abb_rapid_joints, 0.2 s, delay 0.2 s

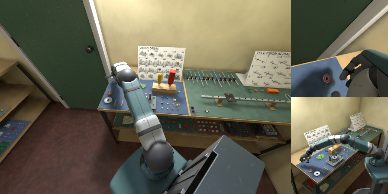R joints 19 64 56 23 0, 783 -236 32, 0 0 -100, 94 -33 0, 16, tips 17 25 106, 17 68 108, 6 43 74. Torso joints 571. Base. Head -43 49. Camera -2 120 735, 49 -45 -75, -68 -73 0
MoveAbsJ [19.2,63.7,56.4,22.6,0.0], vmax, fine, tool0;
g_MoveTo 15.5;
Set_thumb [17.0,25.4,106.0];
Set_index [17.0,68.5,107.8];
Set_middle [6.3,43.4,74.0];
Set_torso [571.4];
Set_base [0.0,0.0,0.0];
Set_head [-42.9,48.5];

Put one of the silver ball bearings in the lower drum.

MoveAbsJ [18.7,68.3,49.1,24.7,0.1], vmax, fine, tool0;
g_MoveTo 15.4;
Set_thumb [17.0,25.3,106.0];
Set_index [16.5,68.9,107.7];
Set_middle [5.5,43.5,74.3];
Set_base [0.2,0.0,0.0];
